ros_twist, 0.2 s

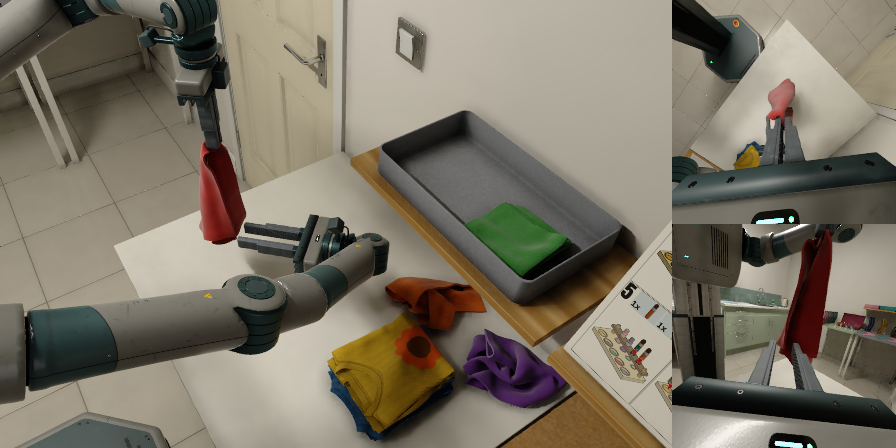R 590 -6 213, -69 72 -3, 72 70 -1, 29. L 581 63 422, 0 0 -100, 65 76 0, 5. Base. Camera 298 -794 1115, 37 58 -73, 84 -54 0

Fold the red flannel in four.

right_twist: {linear: {x: -0.037, y: 0.040, z: -0.001}, angular: {x: 0.00, y: 0.00, z: 0.00}}
right_gripper: {position: 0.029}
left_twist: {linear: {x: 0.000, y: 0.000, z: 0.000}, angular: {x: 0.00, y: 0.00, z: 0.00}}
left_gripper: {position: 0.007}
cmd_vel: {linear: {x: 0.000, y: 0.000}, angular: {z: 0.00}}
